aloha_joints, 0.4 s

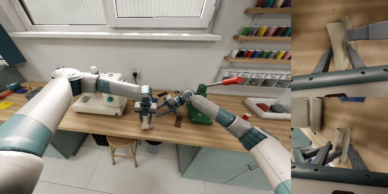R joints 60 30 -63 88 -81 63 -138, 650 2 60, -2 77 -64, 2 -64 -77, 56. L joints 93 22 -107 105 78 -74 87, 606 61 29, 17 1 -98, 3 -100 0, 50. Torso joints 629. Base. Camera 143 10 588, 79 9 -61, 11 -99 0
[1.631, 0.392, -1.865, 1.825, 1.370, -1.283, 1.511, 0.39, 1.056, 0.529, -1.094, 1.539, -1.412, 1.095, -2.407, 0.44, 0.629, 0.000, 0.000, 0.000]

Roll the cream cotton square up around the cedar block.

[1.644, 0.502, -1.806, 1.917, 1.380, -1.222, 1.502, 0.42, 1.123, 0.504, -1.152, 1.558, -1.485, 1.141, -2.299, 0.48, 0.629, 0.000, 0.000, 0.000]
